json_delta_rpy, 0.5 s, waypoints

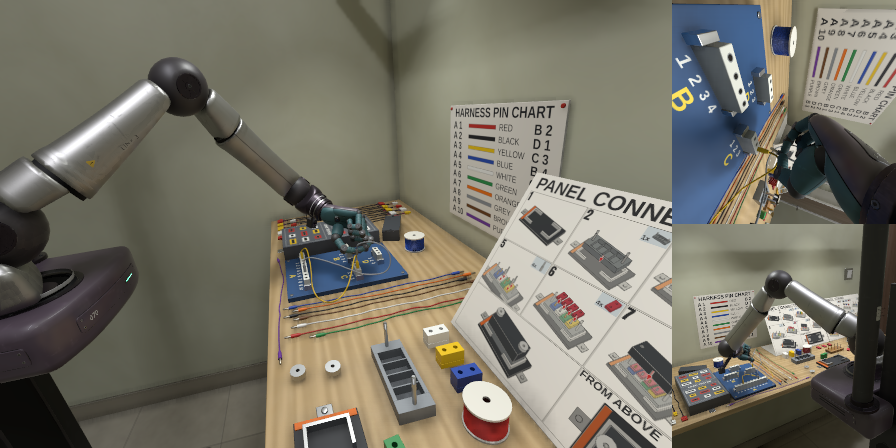R 614 153 79, 0 -82 -57, 100 0 0, 0, tips 19 38 107, 20 54 108, 7 45 62, -11 43 55, -22 42 51. Base. Camera 482 -495 405, 13 93 -35, 98 -18 -12

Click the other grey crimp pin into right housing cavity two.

{"arm": {"position": {"x": -0.4, "y": 0.8, "z": -9.1}, "rotation": {"roll": -0.1, "pitch": 0.0, "yaw": 0.1}, "thumb": {"thumb_x": 1.2, "thumb_y": 9.6, "thumb_z": -5.5}, "index": {"index_x": 0.5, "index_y": -8.5, "index_z": -4.7}, "middle": {"middle_x": 0.0, "middle_y": 0.0, "middle_z": -0.1}, "ring": {"ring_x": 0.3, "ring_y": 0.3, "ring_z": 0.2}, "little": {"little_x": 0.2, "little_y": 0.0, "little_z": -0.6}}}
